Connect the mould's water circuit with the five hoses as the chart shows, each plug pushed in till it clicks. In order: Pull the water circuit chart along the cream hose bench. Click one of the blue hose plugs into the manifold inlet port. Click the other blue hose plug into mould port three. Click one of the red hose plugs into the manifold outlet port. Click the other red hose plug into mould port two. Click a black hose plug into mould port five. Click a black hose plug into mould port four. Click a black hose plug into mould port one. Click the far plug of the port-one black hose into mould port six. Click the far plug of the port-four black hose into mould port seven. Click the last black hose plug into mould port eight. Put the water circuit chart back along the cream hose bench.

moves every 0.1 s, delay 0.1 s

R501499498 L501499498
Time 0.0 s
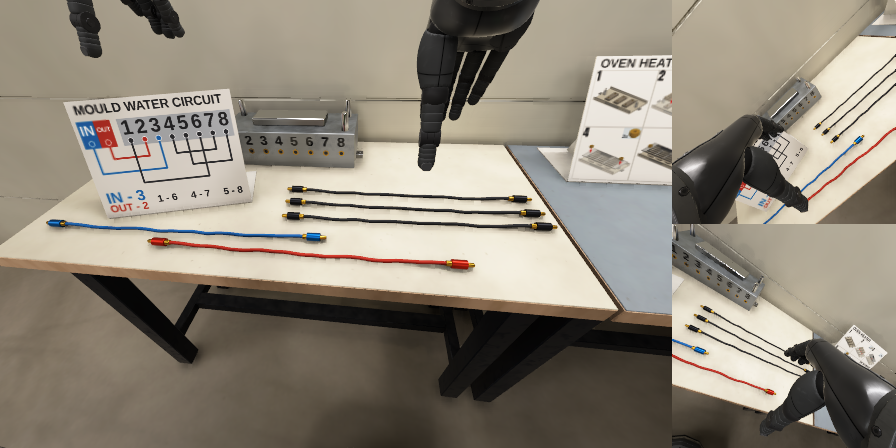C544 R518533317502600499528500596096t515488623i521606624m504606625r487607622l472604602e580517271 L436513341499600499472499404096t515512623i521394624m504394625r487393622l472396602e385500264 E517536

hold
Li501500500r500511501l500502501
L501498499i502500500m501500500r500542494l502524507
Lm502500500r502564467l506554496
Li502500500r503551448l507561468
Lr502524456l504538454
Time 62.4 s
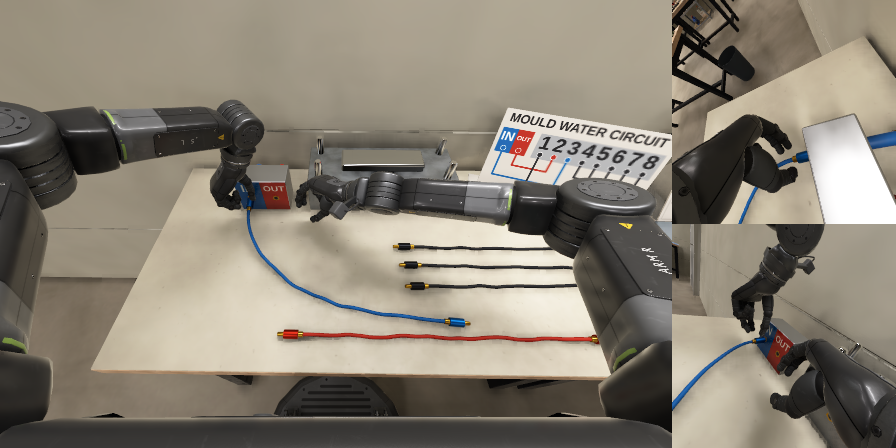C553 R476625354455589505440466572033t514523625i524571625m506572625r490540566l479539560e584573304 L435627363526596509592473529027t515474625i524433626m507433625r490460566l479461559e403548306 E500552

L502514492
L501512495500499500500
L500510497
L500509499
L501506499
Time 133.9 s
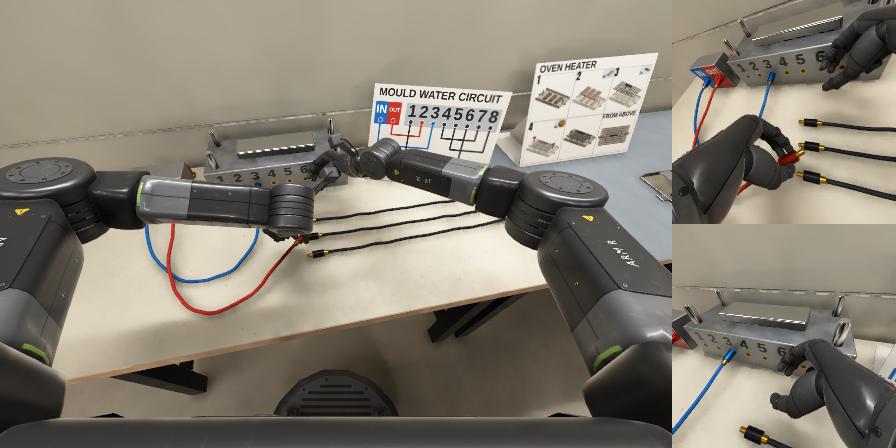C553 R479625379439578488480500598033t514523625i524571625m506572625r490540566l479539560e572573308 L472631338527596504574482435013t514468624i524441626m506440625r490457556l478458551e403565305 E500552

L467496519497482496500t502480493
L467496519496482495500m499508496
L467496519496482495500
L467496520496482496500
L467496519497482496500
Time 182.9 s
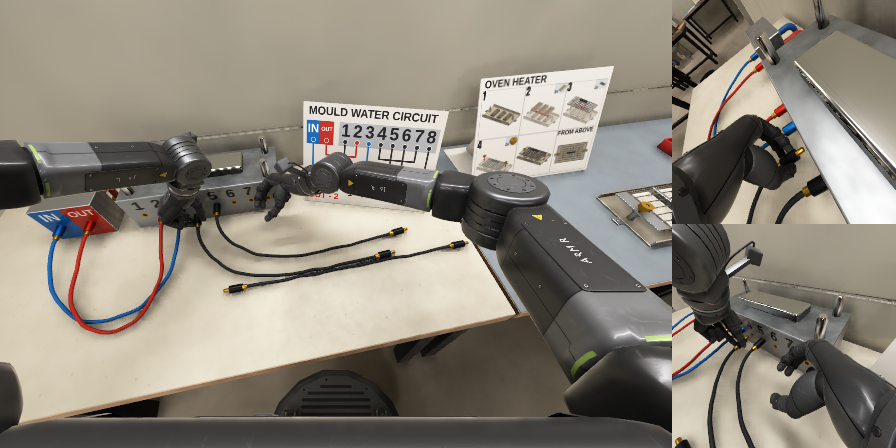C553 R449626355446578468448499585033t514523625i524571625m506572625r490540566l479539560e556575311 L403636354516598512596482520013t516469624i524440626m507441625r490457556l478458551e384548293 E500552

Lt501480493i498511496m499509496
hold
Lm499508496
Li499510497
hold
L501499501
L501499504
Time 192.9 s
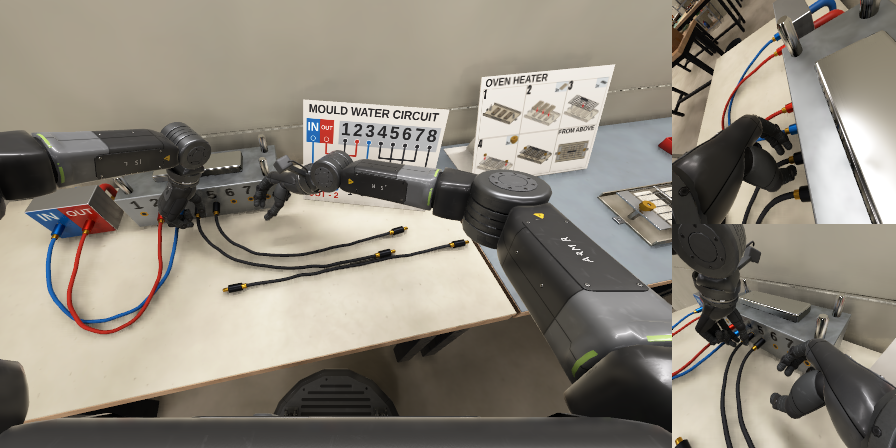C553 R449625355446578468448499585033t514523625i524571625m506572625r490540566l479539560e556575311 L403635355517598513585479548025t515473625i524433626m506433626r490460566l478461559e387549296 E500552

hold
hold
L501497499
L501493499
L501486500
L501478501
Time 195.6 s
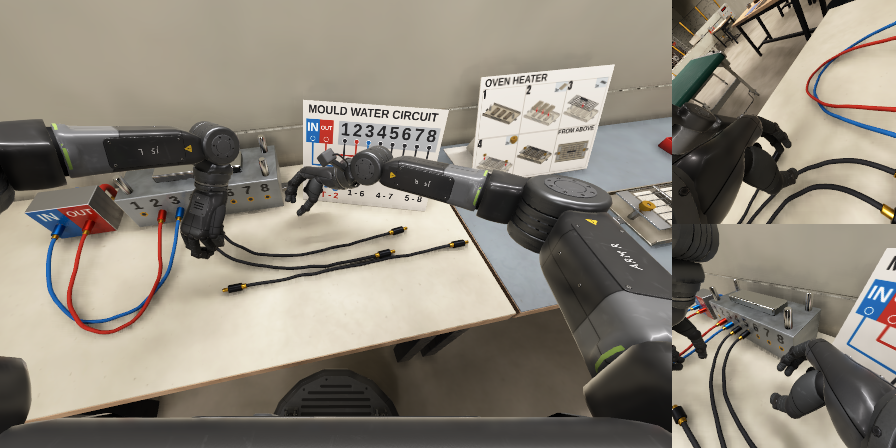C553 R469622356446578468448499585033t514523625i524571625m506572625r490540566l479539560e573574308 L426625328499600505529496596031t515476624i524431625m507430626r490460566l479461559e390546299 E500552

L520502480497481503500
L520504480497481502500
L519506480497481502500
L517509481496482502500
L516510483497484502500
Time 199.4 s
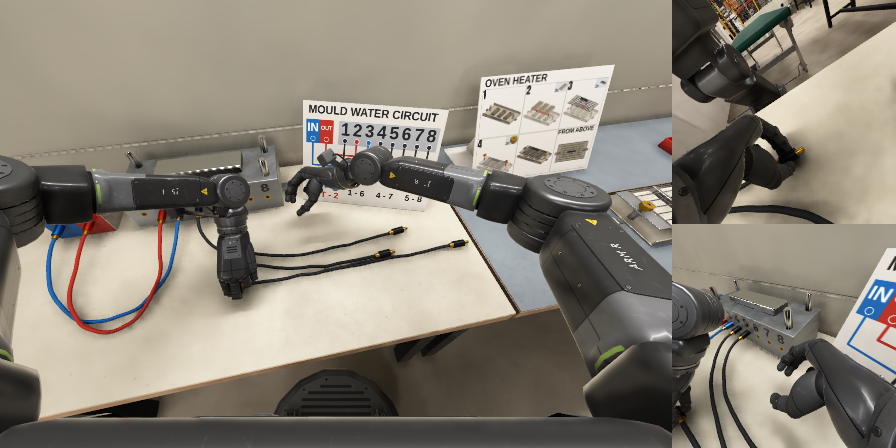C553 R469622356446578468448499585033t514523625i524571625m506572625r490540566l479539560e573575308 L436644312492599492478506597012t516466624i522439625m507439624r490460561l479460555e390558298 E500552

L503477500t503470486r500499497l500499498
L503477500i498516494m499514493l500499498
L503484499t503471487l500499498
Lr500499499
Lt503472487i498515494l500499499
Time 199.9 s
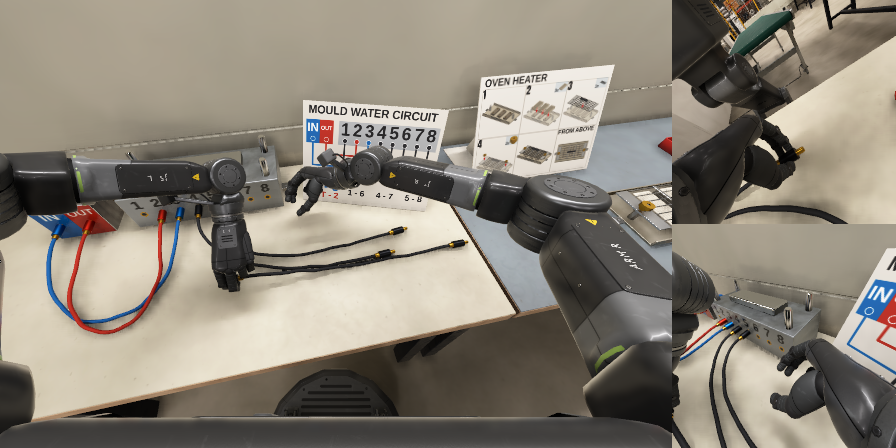C553 R469622356446578468448499585033t514523625i524571625m506572625r490540566l479539560e573575308 L437634312492599492478506597012t516466624i523439625m506439625r490459557l478459552e389553297 E500552

hold
Lt502472488m499513494r499499499
R496499498501500500500 L499499500500502500500
R488499496503500499500 L495498501501504500500t503470486i497515494m499514493
R475500494507501498500 L488497504503508499500
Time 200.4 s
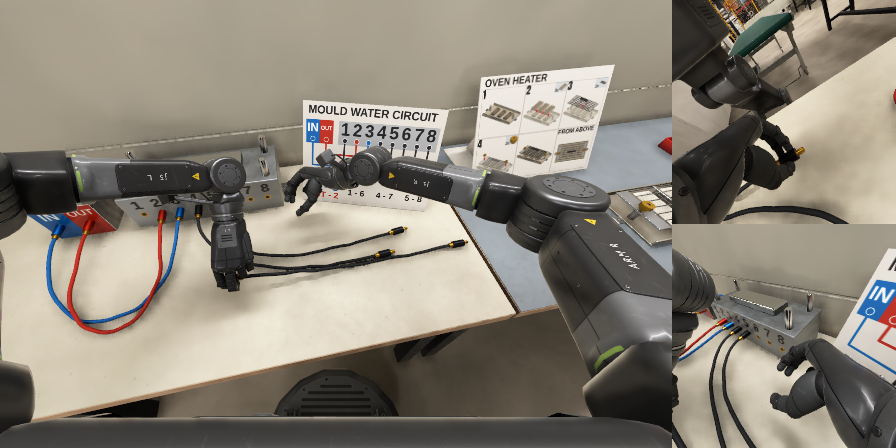C553 R468623356446578468448498585033t514523625i524571625m506572625r490540566l479539560e573574308 L437634312492599492479506598012t515466624i524439625m506439625r490458556l478458551e389553297 E500552

R461501492512501497500 L480496506504512497500
R448501490515501496500 L474496508505516497500t503469486i498517494m500515493
R442501491517502496500 L471496509505518497500
R440501494518503496500 L471496510505519497500t503468485i498517493
R441502498518503496500 L471495511505519497500
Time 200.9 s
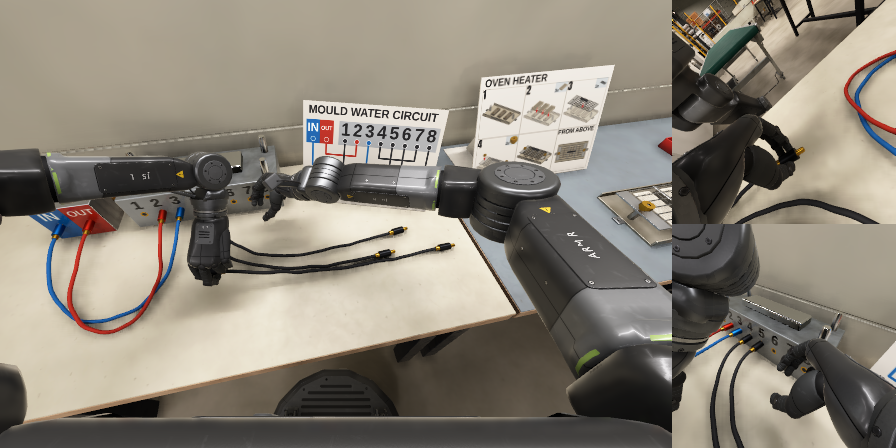C553 R445624353451586488449483584033t514523625i524571625m506572625r490540566l479539560e558572312 L425633317496600501504499600012t516466624i523439625m507439625r490458556l478458551e385551294 E500552

R447502501516503497500 L472495511506518497500t503470486
R456502501513502497500 L472495510506518497500
R471501500509502498500 L472495510505518497500i498516494m499514493e488492487
R485499500506501499500 L471494510505519497500
R496500501 L472495510505518497500
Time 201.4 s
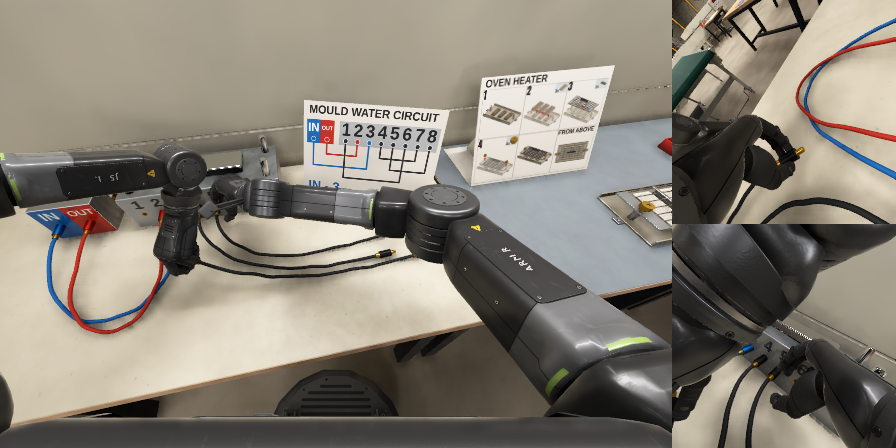C553 R423625354456589509450467580033t514523625i524571625m506572625r490540566l479539560e534579308 L411632323505599510535489593012t516466624i524439625m507439625r490458556l478458551e379548288 E500552

L472495510506518497500
R501499499 L471495511506518497500
L470495510506519497500
L470496510505519497500t503471487i497515494
L471495511505518497500
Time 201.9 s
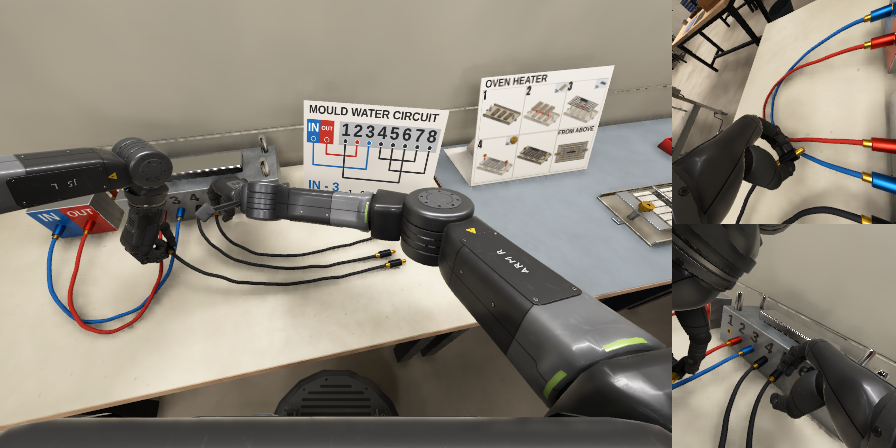C553 R422626355456589510450466580033t514523625i524571625m506572625r490540566l479539560e532580307 L396630329515597517562477576012t516466624i524439625m507439625r490458556l478458551e372547280 E500552

L471495511506518497500
L472494511506518497500
L471495511506519497500
L471495511505519497500
L472497511505517497500
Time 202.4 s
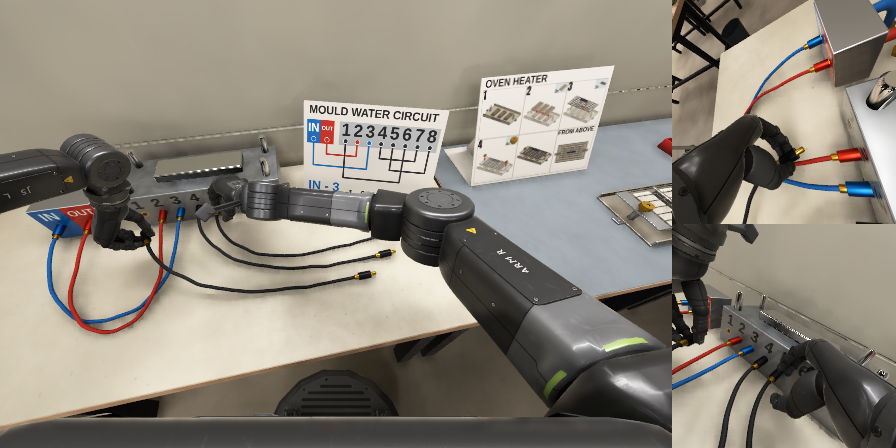C553 R422626355456589510450466580033t514523625i524571625m506572625r490540566l479539560e532580307 L382628336527594519580467550012t516466624i523439625m507439625r490458556l478458551e366547270 E500552

L475499511505516497500
L481503513505514498500
L488508515504511498500e502501503
L493512516503509499500e505501511
L496514516502507499500
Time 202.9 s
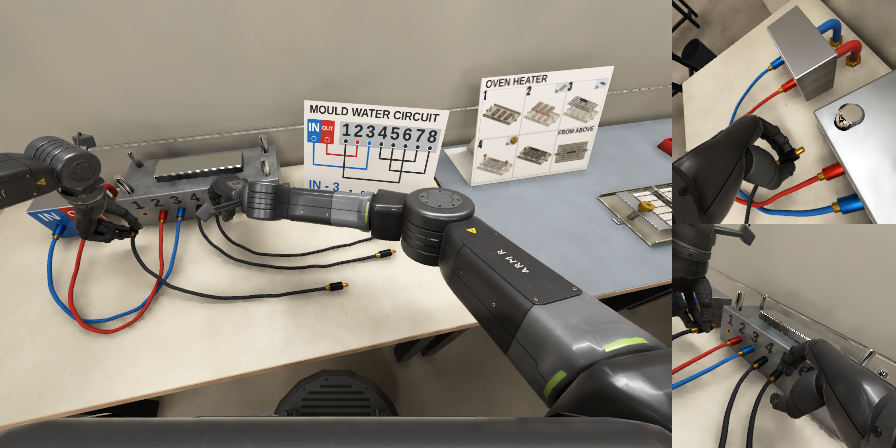C553 R422626355456589510450466580033t514523625i524571625m506572625r490540566l479539560e533580307 L372630343536592518588460526012t516466624i523439625m507439625r490458556l478458551e365548266 E500552

L498512513502506499500
L499508510502504499500
L499504505501502500500
hold
hold
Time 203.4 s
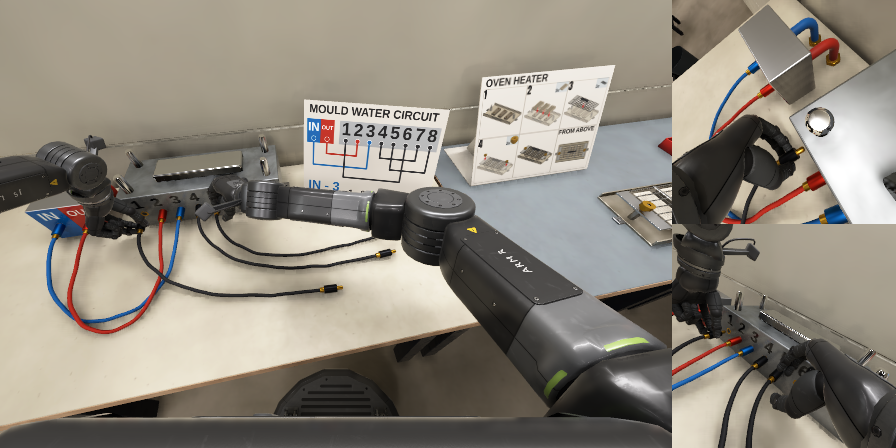C553 R422625355456589510450466580033t514523625i524571625m506572625r490540566l479539560e533580307 L370635348539591517589459518012t516466624i523439625m507439625r490458556l478458551e367549271 E500552

hold
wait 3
L500499502
L500499505500501500500
L500499506
L499498506
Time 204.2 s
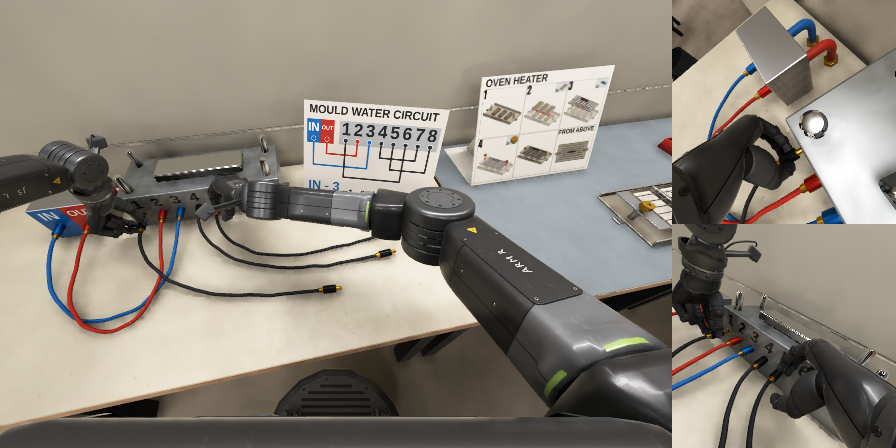C553 R422625355456589510450466580033t514523625i524571625m506572625r490540566l479539560e533580307 L370635350539591517589459518012t516466624i523439625m507439625r490458556l478458551e367549272 E500552

L499498505
L499498505
L500498503
L499498502t504470487i498516494m498515493
hold
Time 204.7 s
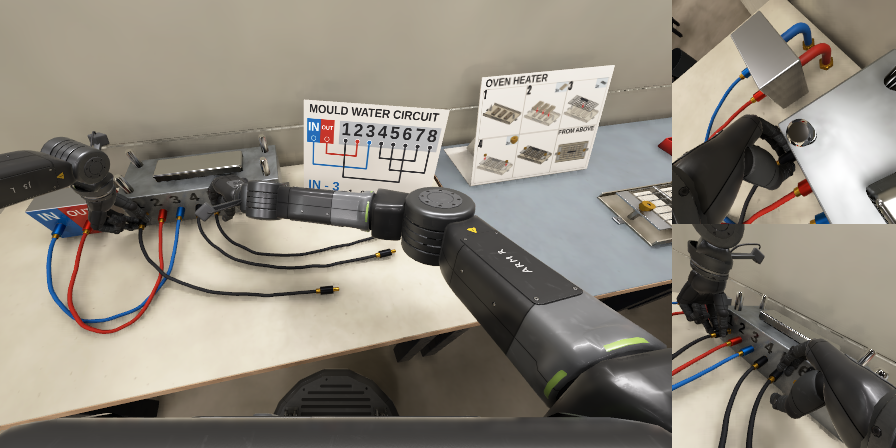C553 R422625355456589510450466580033t514523625i524571625m506572625r490540566l479539560e532580308 L369635352539591517589459518012t515466624i523439625m507439625r490458556l478458551e369550275 E500552

hold
hold
L500498501
L500497502
L500497503
L500497504
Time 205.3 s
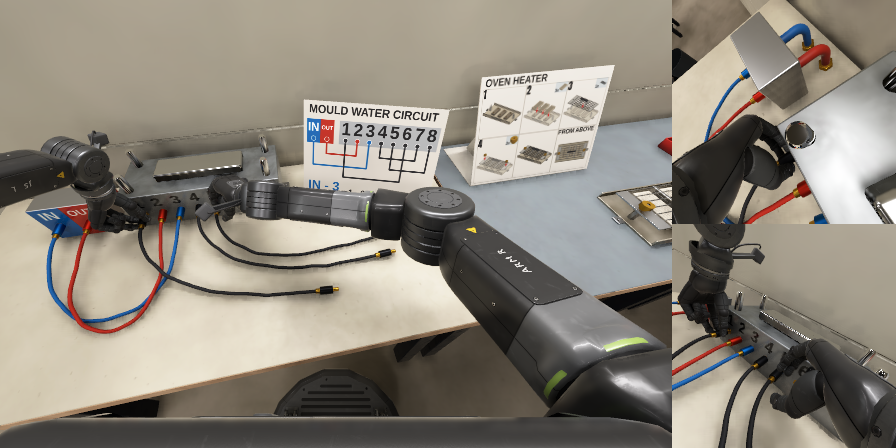C553 R422625355456589510450466580033t514523625i524571625m506572625r490540566l479539560e532580308 L369635353539591517589459518012t515467624i523439625m505439625r490458556l478458551e369550275 E500552

L500498504m500513493
L500498505
hold
hold
L500497502
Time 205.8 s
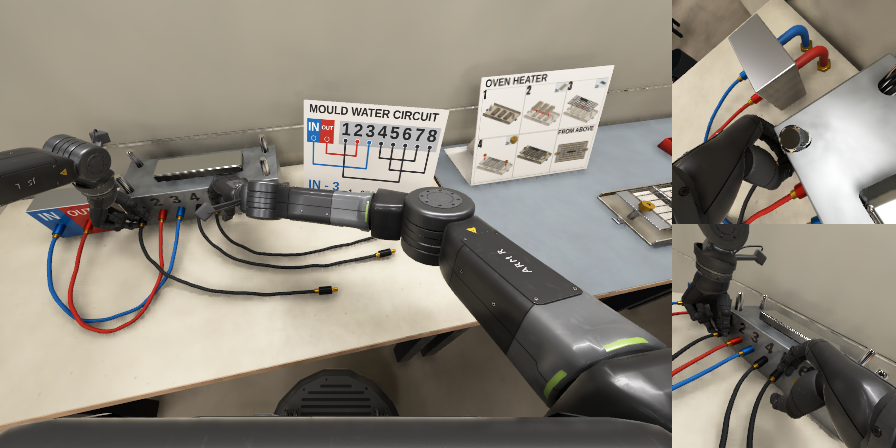C553 R422625355456589510450466580033t514523625i524571625m506572625r490540566l479539560e532580308 L369635354539591516589459518012t514467624i523439625m505439624r490458556l478458551e370550277 E500552

L501497500
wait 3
Lt504476490i499512495m501511495
Lt501492498i500504499m500504499
Lt500501500i500499500m500499500
Lt500501500m499499500
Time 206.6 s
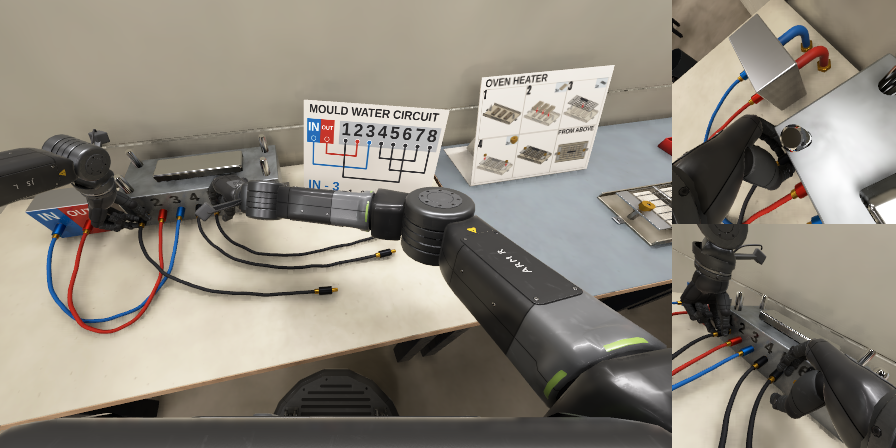C553 R422625355456589510450466580033t514523625i524571625m506572625r490540566l479539560e532580308 L369635354539591516589459518014t514468624i523439625m505439625r490458556l478458551e369550276 E500552

Lt500501500i500498500m500498500
hold
L501498498500499500500t501502500i500497500m500497500
L502498496499497501500t501505500i500496500m500496500r500500503l501502502
L502498494498495503500t501504500m501496500r500501504l500501502
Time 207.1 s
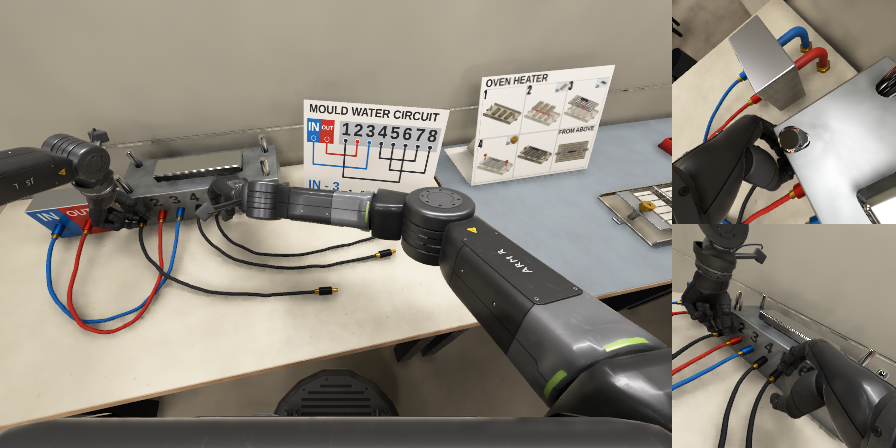C553 R422625355456589510450466580033t514523625i524571625m506572625r490540566l479539560e533580307 L369635354539591517589459519020t514470624i523435625m505436625r490458556l478458551e370550276 E500552

L504499491496490505500m501498500r501503504l501502505
L505499488494486506500r500501505l500501503
L506498487493484506500i501500500r500501505l501502503
L505498488494485506500r500500504l501501503
L504498491495489504500m501500500
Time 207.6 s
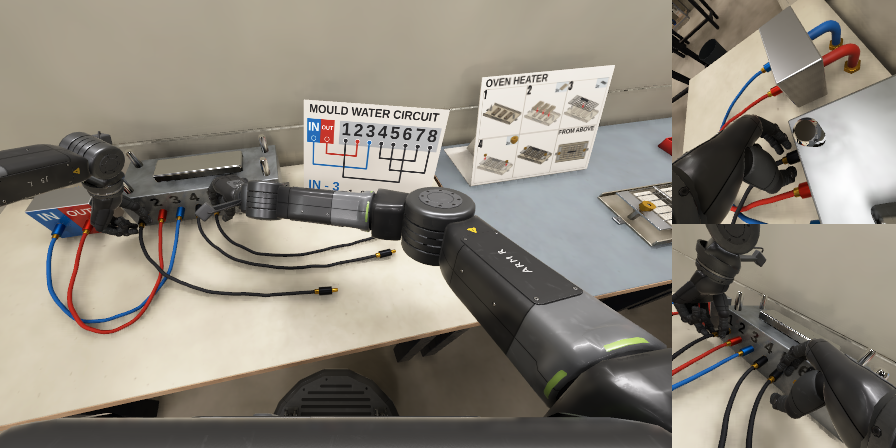C553 R422625355456589510450466580033t514523625i524571625m506572625r490540566l479539560e533580307 L370635349527595516586469540026t515474624i524433625m506433625r490460564l479461556e371549278 E500552

L502499494497494502500r500500502
L501499497499498501500l500500501
Ll500500501
hold
L501498499500500500500t500498500i500503500m500502500l500499501
Lt500496500i500505500m500504500
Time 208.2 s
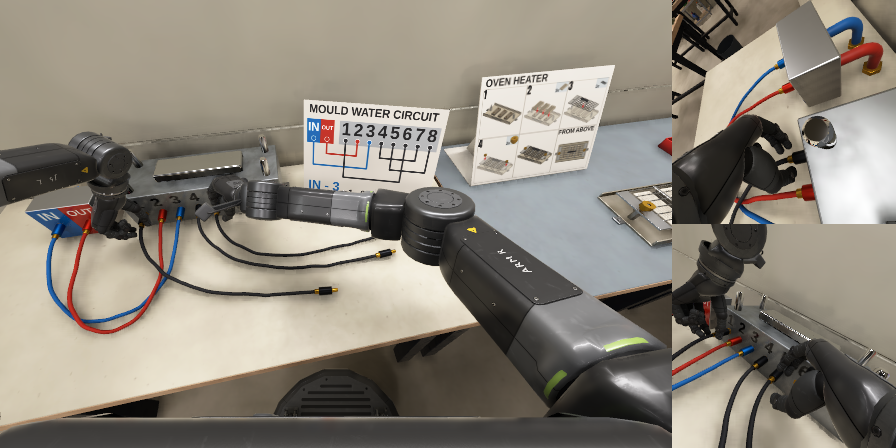C553 R422625355456589510450466580033t514523625i524571625m506572625r490540566l479539560e533580307 L370635347523596515584473548026t515474624i524433625m507433625r490460566l479461559e372549280 E500552

Lt500496500
Lt500496500i500505500m500504500
Lt500496500i500505500m500504500
Li500505500m500504500
Lt500496500i500505500m500504500
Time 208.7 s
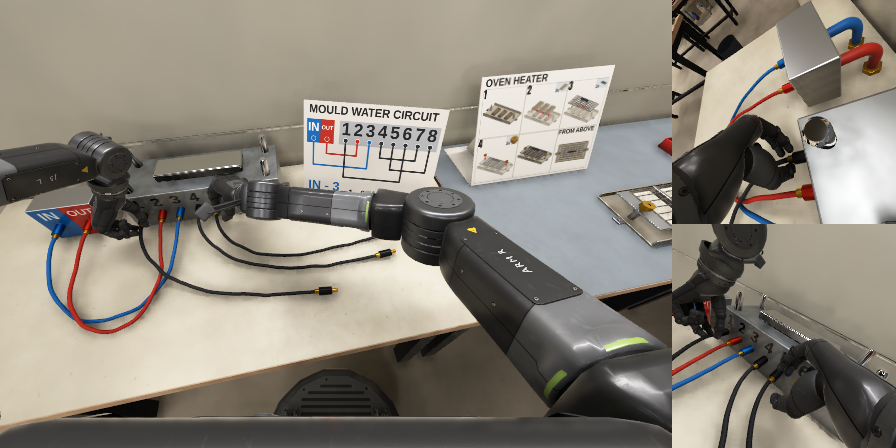C553 R422625355456589510450466580033t514523625i524571625m506572625r490540566l479539560e532580307 L370635347523596514584473548013t515468624i524441625m507439625r490460566l479461560e373549280 E500552

Lt500501500i500505500m500504500
Li500505500m500504500
Li499501500m500505500
Lm500505500
L501498501m500505500
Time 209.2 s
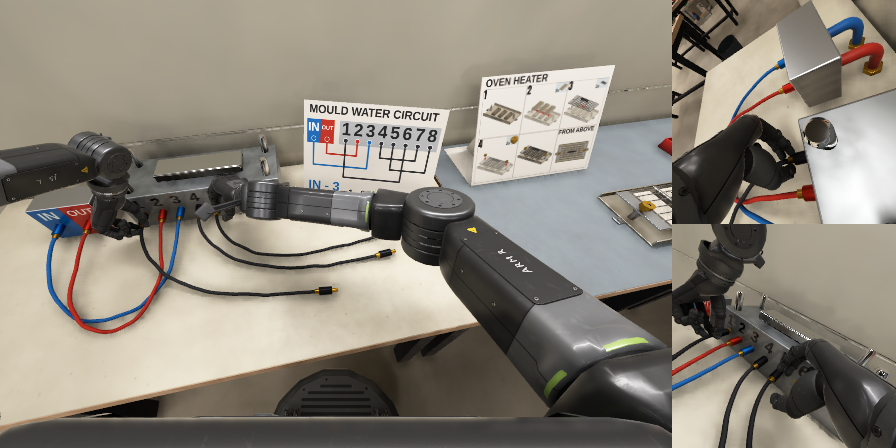C553 R422625355456589510450466580033t514523625i524571625m506572625r490540566l479539560e533580307 L370635347523596514584473548010t515469625i524445626m507444626r490460566l479461560e373549280 E500552

L501498503m500506500
L500498505m499504499
L500497507t502483495i499509497m499509495r500500499l500500499
L499497508t504467487i497517493m498516490r500500497l500500497
L499497507t508457478i495522489m498522486l501500497
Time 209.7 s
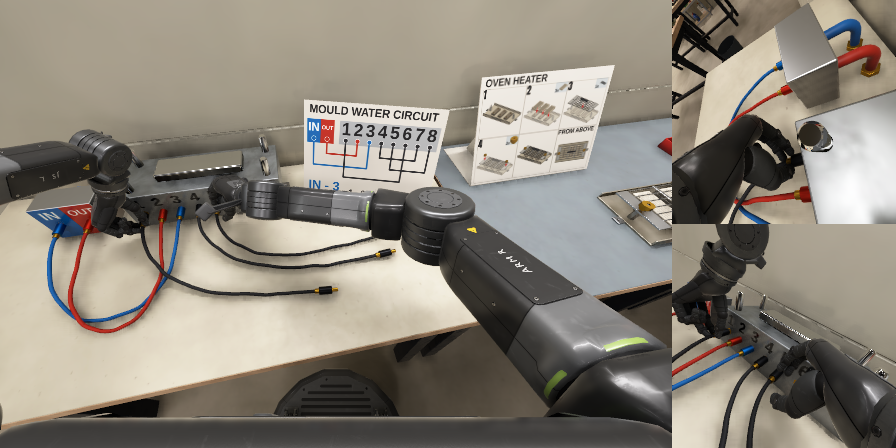C553 R422625355456589510450466580033t514523625i524571625m506572625r490540566l479539560e532580308 L370635349523596514584473548008t512468624i524445626m507446626r490460566l478461559e373549282 E500552

L499498507t508460480i495520490m498520487r500500497
L499500507t507465484i495518492m498518489r500500497l501499498
L499501506t507470487i496516493m499517491l500500498
L500502505t506474490i498514494m499515492r500500497l500500498
L502502505t507473490i499515494r500499498l500500498
